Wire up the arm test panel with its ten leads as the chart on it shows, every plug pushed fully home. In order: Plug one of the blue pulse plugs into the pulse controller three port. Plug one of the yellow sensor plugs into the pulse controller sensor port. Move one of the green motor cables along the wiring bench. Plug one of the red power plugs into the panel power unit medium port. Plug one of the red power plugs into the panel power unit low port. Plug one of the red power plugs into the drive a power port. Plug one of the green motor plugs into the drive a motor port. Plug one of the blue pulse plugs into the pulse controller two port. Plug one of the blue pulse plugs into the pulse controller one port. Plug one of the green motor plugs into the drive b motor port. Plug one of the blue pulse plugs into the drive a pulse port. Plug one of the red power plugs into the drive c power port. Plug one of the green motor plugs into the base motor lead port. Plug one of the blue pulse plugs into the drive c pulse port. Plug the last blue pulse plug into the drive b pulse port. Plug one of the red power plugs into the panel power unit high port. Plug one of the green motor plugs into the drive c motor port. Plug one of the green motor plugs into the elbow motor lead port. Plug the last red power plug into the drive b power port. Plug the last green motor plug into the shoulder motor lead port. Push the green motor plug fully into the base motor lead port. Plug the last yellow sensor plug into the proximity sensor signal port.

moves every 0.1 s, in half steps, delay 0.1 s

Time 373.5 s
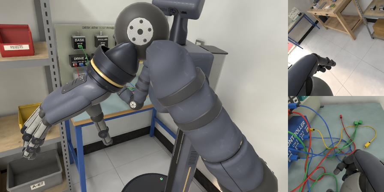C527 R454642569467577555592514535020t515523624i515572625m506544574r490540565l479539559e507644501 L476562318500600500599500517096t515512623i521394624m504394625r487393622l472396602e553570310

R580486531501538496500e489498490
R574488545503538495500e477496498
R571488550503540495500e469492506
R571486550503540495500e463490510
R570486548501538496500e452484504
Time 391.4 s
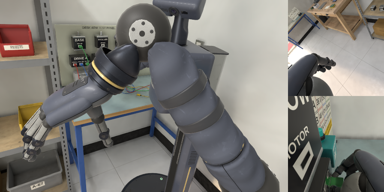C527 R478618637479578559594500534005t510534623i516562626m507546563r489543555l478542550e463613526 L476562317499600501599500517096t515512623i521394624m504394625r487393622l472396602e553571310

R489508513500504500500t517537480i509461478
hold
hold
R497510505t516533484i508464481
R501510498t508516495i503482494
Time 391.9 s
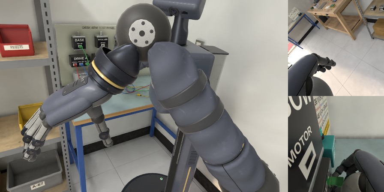C527 R478618637480578560595500533005t510534623i515562626m507546563r489543555l478542550e463613526 L476562317499600500599500517096t515512623i521394624m504394625r487393622l472396602e553570310

R501510496t499500500i500501500
R503506495t498499500i499502500
R512494482500492500500t498497500i499503500
R526478464500482500500t499496499i500502499
R541462444500478500500t502491500i500507499m500500502r500499502l500499501e505516470
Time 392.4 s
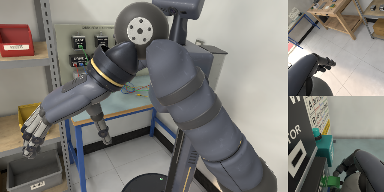C527 R481617633476577558592500539010t509530623i515566626m507546563r489543555l478542550e463615522 L475561318500600500599500517096t515512623i521394624m504394625r487393622l472396602e553570310

R550460429500480500500t504492501i500506500m500498506r501498506l501498505e506518467
R559480425500496500500t505495501i500504500m500499506r500498505l501499504
R561504426500514500500m500500506r500499507l501499506
R550516448500528500500i500499500m500500506
R538520472500536500500t501500501r500499505l501499504
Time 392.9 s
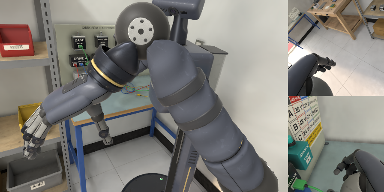C527 R495613615477577559593500537020t514523624i515571625m507544571r490541563l478539557e464619511 L476561318500600500599500517096t515512623i521394624m504394625r487393622l472396602e553570310

R531524484500538500500r500500502
R530526488500538500500r500500502
R530522490502538499500m499500501l500500501
R531520492502538499500
R529522491500538500500
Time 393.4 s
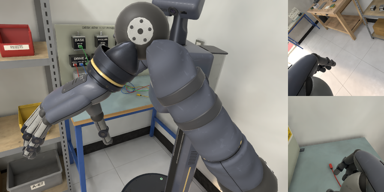C527 R505619612498576565600500502019t515523625i515571626m506544574r490541566l478539560e463618509 L475561318500600500599500517096t515512623i521394624m504394625r487393622l472396602e553570310

R527522491500536500500
R527522493500536500500
R529522492500538500500
R527522491500538500500
R525522492502536499500
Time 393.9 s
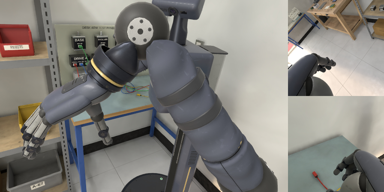C527 R513625609521576562595500468019t515523625i515571626m506544574r490541566l478539560e463617513 L475561318500600500599500517096t515512623i521394624m504394625r487393622l472396602e553570310

R527522491502536499500
R529522491500536500500
R529524492500536500500
R531526494500536500500
R531540494500536500500
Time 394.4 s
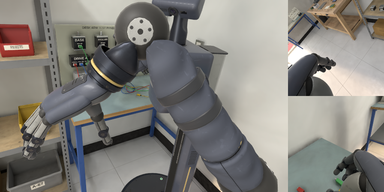C527 R521632607541575552579500438019t515523625i515571626m506544574r490541566l478539560e464617522 L475561318500600500599500517096t515512623i521394624m504394625r487393622l472396602e553570310

R531556492500536500500
R529574491500532500500
R526584489500526500500
R518574489500518500500
R511554493500514500500
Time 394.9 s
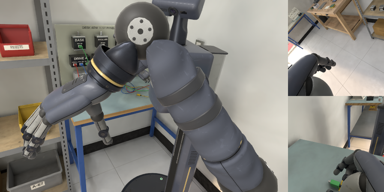C527 R529650604554575540559500420019t515523625i515571626m506544574r490541566l478539560e470620528 L475561318500600500599500517096t515512623i521394624m504394625r487393622l472396602e553570310

R503530497
hold
R500500500
hold
hold
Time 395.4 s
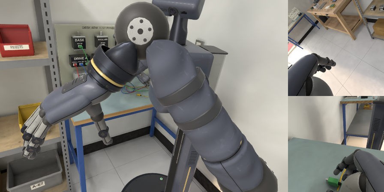C527 R530654603555575538557500418019t515523625i515571626m506544574r490541566l478539560e471621528 L475561318500600500599500517096t515512623i521394624m504394625r487393622l472396602e553570310

hold
R518518491
R533536483500502500500
R529542486
R518538491
R512524491
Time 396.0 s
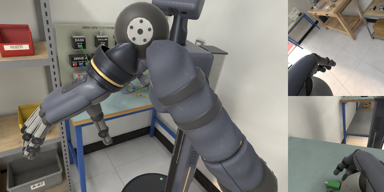C527 R535661601555575537556500417019t515523625i515571626m506544574r490541566l478539560e474625527 L476561318500600500599500517096t515512623i521394624m504394625r487393622l472396602e553570310

R509508487
R509498485
R511496485
R512496484
R512496484
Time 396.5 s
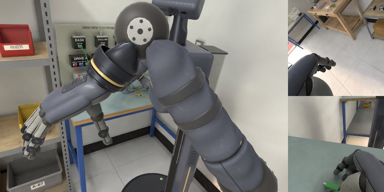C527 R538663597555575537556500417019t515523625i515571626m506544574r490541566l478539560e475626524 L475561318500600500599500517096t515512623i521394624m504394625r487393622l472396602e553570310

R509496487
R503494495
R487486505
R473478515
R466474519
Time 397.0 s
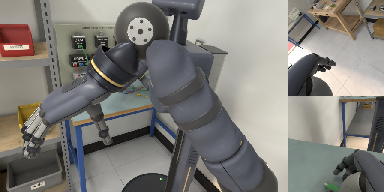C527 R537660596555575537556500417019t515523625i515571626m506544574r490541566l478539560e473625523 L476561318500600500599500517096t515512623i521394624m504394625r487393622l472396602e553570310

R466472519
R478482512
hold
hold
hold
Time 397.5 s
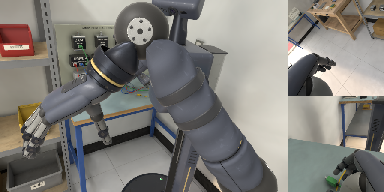C527 R532656599555575537556500417019t515523625i515571626m506544574r490541566l478539560e471623525 L475561318500600500599500517096t515512623i521394624m504394625r487393622l472396602e553570310

R508508500500510500500t500502500i500498500
R518516499500522500500
R521524501500528500500
R519530501500528500500
R514536498500520500500
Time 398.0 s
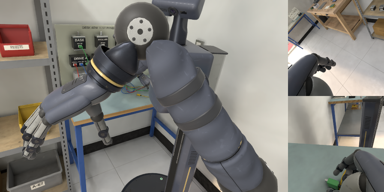C527 R536661599561574527540500408016t515525625i515569626m506544574r490541566l478539560e475622533 L476561318500600500599500517096t515512623i521394624m504394625r487393622l472396602e553570310

R512536497
R505524497
hold
hold
hold
R500500500t500506500i500494500
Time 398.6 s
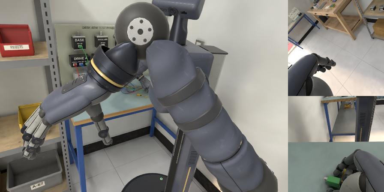C527 R537666598562574524537500407016t515525625i515569626m506544574r490541566l478539560e477623535 L475561318500600500599500517096t515512623i521394624m504394625r487393622l472396602e553570310

hold
Rt500506500i500494500
Rt500505500i500493500
Rt500505500i500494500
Rt500505500i501493500
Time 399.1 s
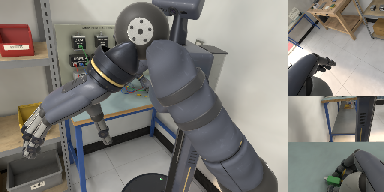C527 R537666598562574524537500407004t515533625i515560626m506544574r490541566l478539560e477623535 L475561318500600500599500517096t515512623i521394624m504394625r487393622l472396602e553570310

Rt500502499i500497499
Rt500506498i501492498m500500499r500500499l501500499
Rt501511496i502488495m501500497r500500497l501500497
Rt501515495i502486495
Rm500500497r500500497l501500497
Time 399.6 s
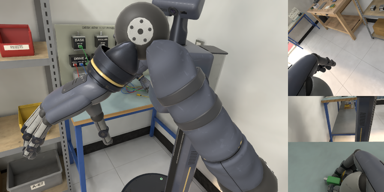C527 R537666598562575524537500407002t515534624i516558626m507544572r490541564l479539557e477623534 L475561318500600500599500517096t515512623i521394624m504394625r487393622l472396602e553570310

Rm500500497r500500497l501500497
Rt502514496m500500497
Rm500500497r500500497l500500498
Rm500500497r500501497l500500498
hold
Rm500500497r500501497l500501498
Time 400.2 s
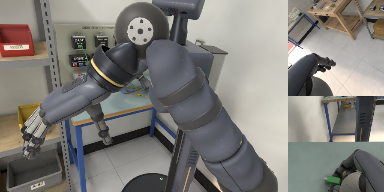C527 R537666598562574524537500407002t515534624i516558626m507544566r490541558l479539553e477623535 L475561318500600500599500517096t515512623i521394624m504394625r487393622l472396602e553570310

hold
hold
R500474500500492500500m500501497r500501498l500501499e485494489
R499444498500482500500
R497418497502472501500
R496408499505468503500
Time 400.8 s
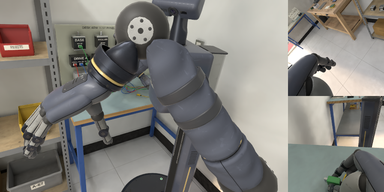C527 R537655598558575532548501412002t515534624i516558626m507546562r490542556l478541551e472622529 L475561318500600500599500517096t515512623i521394624m504394625r487393622l472396602e553570310

R488412501510466508500
R480426503515468511500
R474442505518472514500
R473456507520474520500
R471460508520474522500
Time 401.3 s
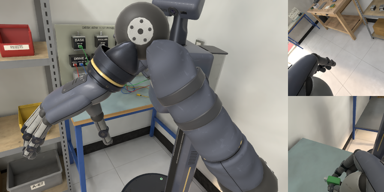C527 R531637600536574557569520430002t515534624i516558626m507546562r490542556l478541551e465618519 L475561318500600500599500517096t515512623i521394624m504394625r487393622l472396602e553570310

R469458508520476522500
R471458508518476522500
R473462507519476524500
R473462509517476525500
R474462511515474525500
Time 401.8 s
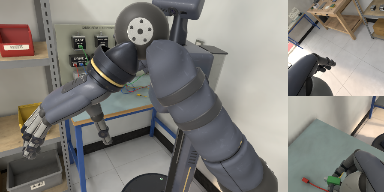C527 R522626603505567574575546453002t515535624i516558626m507546562r490542556l478541551e460613516 L475561318500600500599500517096t515512623i521394624m504394625r487393622l472396602e553570310

R474462511513474526500
R471464509513474528500
R471462509511476528500
R473462509509476529500e494470539
R474460511508474529500
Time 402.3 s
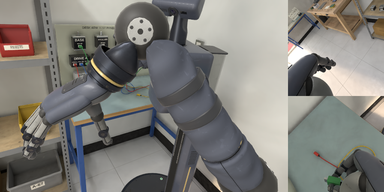C527 R513615605471556578569569476002t515535624i516558626m507546562r490542556l478541551e456605523 L475562318500600500599500517096t515512623i521394624m504394625r487393622l472396602e553570310

R472460513508474529500
R471460514506474530500e491446552
R470462512505474528500e486422551
R471462509503474528500e484400552
R470460512502474531500e491390554
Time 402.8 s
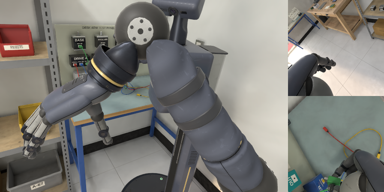C527 R503603608440540570551586495002t515535624i516558626m507546562r490542556l478541551e453587536 L475562318500600500599500517096t515512623i521394624m504394625r487393622l472396602e553571310

R470460512502474531500e500394549
R470464512499474529500e510394545
R471464514497474530500e518398545 Le500498500
R471464514495474530500e528402542
R472464513495476528500e532412537
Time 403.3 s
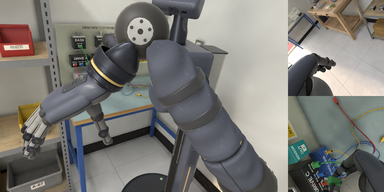C527 R494593611417520552525597503002t514535624i516558626m507546562r490542556l478541551e456559549 L475562318500600500599500517096t515512623i521394624m504394625r487393622l472396602e554571310

R471464514495476528500t504514495r500501500l500501500e537412532
R464470520495472528500e541416529
R458478528492470525500e544430528
R449490542492470519500e544442526
R444504554497470511500e544454526
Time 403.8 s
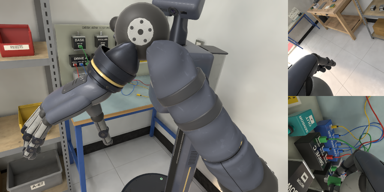C527 R483585617404502528502600500002t514535624i516558626m507546562r490543556l478542551e467538557 L476561318500600500599500517096t515512623i521394624m504394625r487393622l472396602e554570310

R451512550499476504500e539468523
R464510538500484500500e529480517
R479506522499492498500e521484511
R487504512500496500500e514486505
R492502508500498500500e514488505
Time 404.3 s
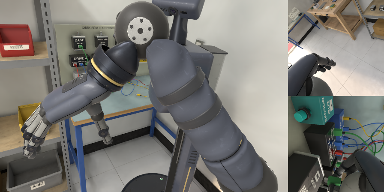C527 R474587625401499513499600500002t514535624i516558626m507546562r490543556l478542551e475532561 L475561318500600500599500517096t515512623i521394624m504394625r487393622l472396602e554570310

R494502508e511490503
R498502507e507494502
hold
hold
Rt504513496
hold
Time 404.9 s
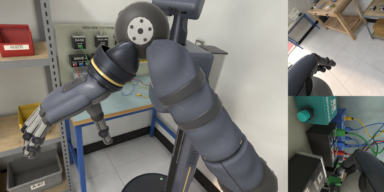C527 R473588627401500513500600500002t515535624i516558626m507546562r490543556l478542551e476531561 L475561318500600500599500517096t515512623i521394624m504394625r487393622l472396602e554570310

R500500500500498500500
R500500500
hold
hold
hold
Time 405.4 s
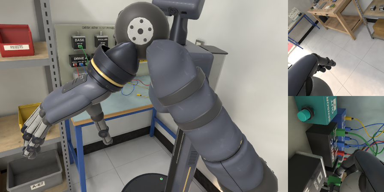C527 R473588627401500512500600500002t515535624i516558626m507546562r490543556l478542551e476531562 L475561318500600500599500517096t515512623i521394624m504394625r487393622l472396602e554570310

hold
hold
hold
hold
hold
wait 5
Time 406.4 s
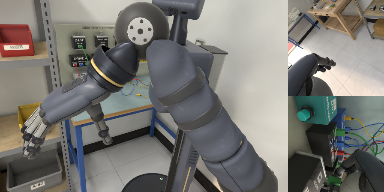C527 R473588627401500512500600500002t516535624i516558626m507546562r490543556l478542551e476531562 L475561318500600500599500517096t515512623i521394624m504394625r487393622l472396602e554570310

hold
hold
hold
hold
hold
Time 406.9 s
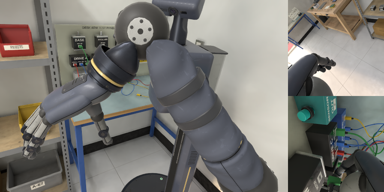C527 R473588627401500512500600500002t516535624i516558626m507546562r490543556l478542551e476531562 L475561318500600500599500517096t515512623i521394624m504394625r487393622l472396602e554570310

hold
hold
hold
hold
hold
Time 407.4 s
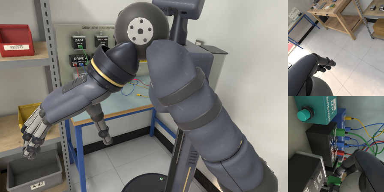C527 R473588627401500512500600500002t516535624i516558626m507546562r490543556l478542551e476531562 L475561318500600500599500517096t515512623i521394624m504394625r487393622l472396602e554570310

hold
hold
hold
hold
hold
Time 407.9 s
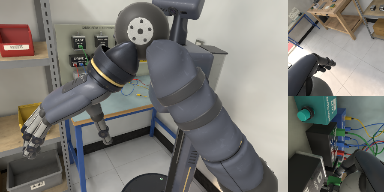C527 R473588627401500512500600500002t516535624i516558626m507546562r490543556l478542551e476531562 L475561318500600500599500517096t515512623i521394624m504394625r487393622l472396602e554570310

hold
hold
hold
hold
hold
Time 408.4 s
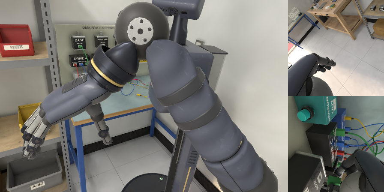C527 R473588627401500512500600500002t516535624i516558626m507546562r490543556l478542551e476531562 L475561318500600500599500517096t515512623i521394624m504394625r487393622l472396602e554570310

hold
hold
hold
hold
R500498500498500499500
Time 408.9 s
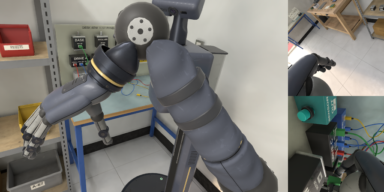C527 R473588627401500512500600500002t516535624i516558626m507546562r490543556l478542551e476531562 L475561318500600500599500517096t515512623i521394624m504394625r487393622l472396602e554570310

R501498504492494494500e512494505
R500496506487486489500e522490513
R500496508484482488500
R499496511486482487500e522498515
R495500514492490492500e524494512
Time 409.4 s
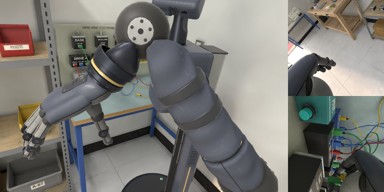C527 R473587628400510500510599490002t516535624i516558626m507546562r490543556l478542551e481530564 L476562318500600500599500517096t515512623i521394624m504394625r487393622l472396602e554571310

R491500515t501513496i502486495e517494508
R491500513e510498506
R492498510500500500500
hold
R498500507
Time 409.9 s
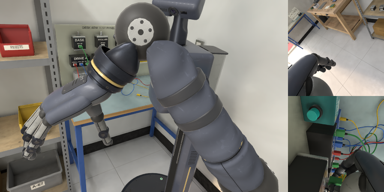C527 R472587630401511498511599489002t513535624i516559626m507546562r490543556l478542551e483529566 L476562317500600500599500517096t515512623i521394624m504394625r487393622l472396602e554570310

Rt505512497
hold
hold
hold
hold
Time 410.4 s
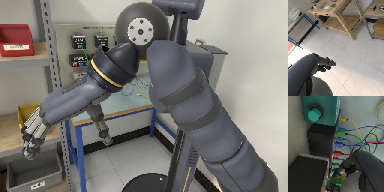C527 R471587630401511498511599489002t513535624i516559626m507546562r490543556l478542551e483530566 L476562318500600500599500517096t515512623i521394624m504394625r487393622l472396602e554570310

hold
hold
hold
Rt506513496
hold
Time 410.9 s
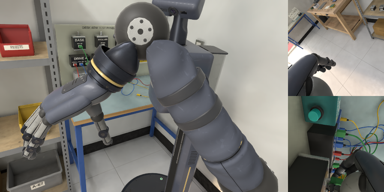C527 R471587631401511498511599489002t514535624i516559626m507546562r490543556l478542551e483530566 L475561318500600500599500517096t515512623i521394624m504394625r487393622l472396602e554570310

hold
hold
hold
hold
hold
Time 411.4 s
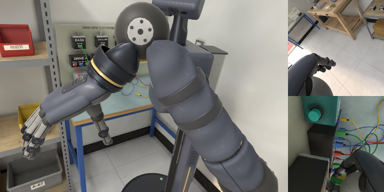C527 R471587631401511498511599489002t515535625i516559626m507546562r490543556l478542551e483529566 L475562318500600500599500517096t515512623i521394624m504394625r487393622l472396602e554570310

hold
hold
hold
hold
hold
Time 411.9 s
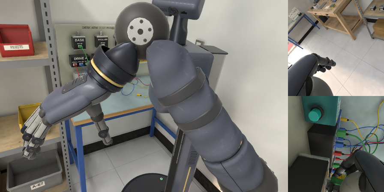C527 R471587631401511498511599489002t516535625i516559626m507546562r490543556l478542551e483529566 L475562318500600500599500517096t515512623i521394624m504394625r487393622l472396602e554570310

hold
hold
hold
hold
hold
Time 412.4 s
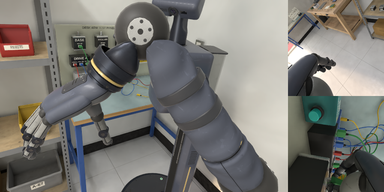C527 R471587631401511498511599489002t516535625i516559626m507546562r490543556l478542551e483529566 L475561318500600500599500517096t515512623i521394624m504394625r487393622l472396602e554570310

hold
hold
hold
Rt502513496
hold
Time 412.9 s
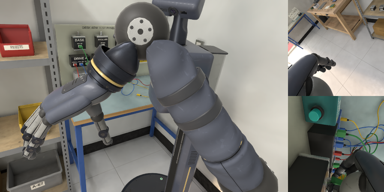C527 R471587631401511498511599489002t516535625i516559626m507546562r490543556l478542551e483529566 L475561318500600500599500517096t515512623i521394624m504394625r487393622l472396602e554570310

hold
hold
hold
hold
hold
